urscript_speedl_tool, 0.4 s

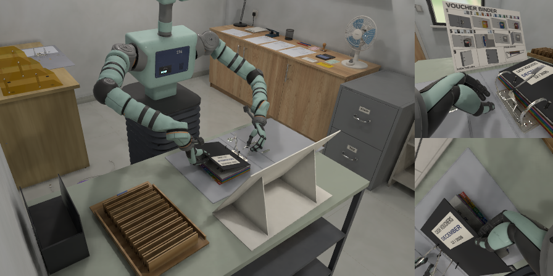R 20 733 1035, 74 36 57, -28 93 -23, 1, tips 12 32 104, 17 46 105, 3 45 105. L 210 766 1160, -57 71 -42, -59 0 81, 13, tips 13 -26 105, 18 -52 105, 4 -53 105. Base. Camera 1601, 2 53 85, 100 -3 0

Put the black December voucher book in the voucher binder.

speedl(in_tool([-0.002, 0.028, -0.032, -0.23, -0.26, -0.10]), a=5) # right
rq_move(192) # right
set_thumb([0.000, -0.031, 0.000]) # right
set_index([0.000, 0.029, 0.000]) # right
set_middle([0.000, 0.034, 0.001]) # right
speedl(in_tool([-0.001, 0.000, 0.000, 0.00, 0.00, 0.00]), a=5) # left
rq_move(211) # left
set_thumb([0.000, 0.000, 0.000]) # left
set_index([0.000, 0.000, 0.000]) # left
set_middle([0.000, 0.000, 0.000]) # left
set_base([0.000, 0.000, 0.000])
